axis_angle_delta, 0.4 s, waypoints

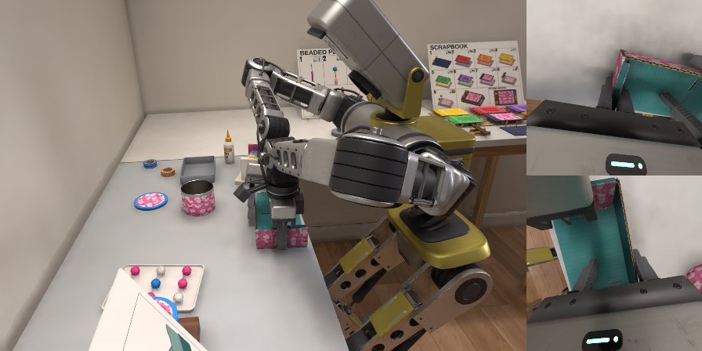R 342 8 823, 21 41 -89, 98 -12 17, 59. L 322 109 816, 1 0 -100, -12 -99 0, 8. Base. Camera 462 788 1321, -13 -89 -44, -99 16 -3

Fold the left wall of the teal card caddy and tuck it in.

right position: 0.1 0.0 -1.3; rotation: -0.69 -0.72 -0.07 1.3; gripper: 5.9
left position: -2.1 0.3 1.0; rotation: 0.05 1.00 0.02 0.7; gripper: 2.3
base: 0.0 0.0 0.0
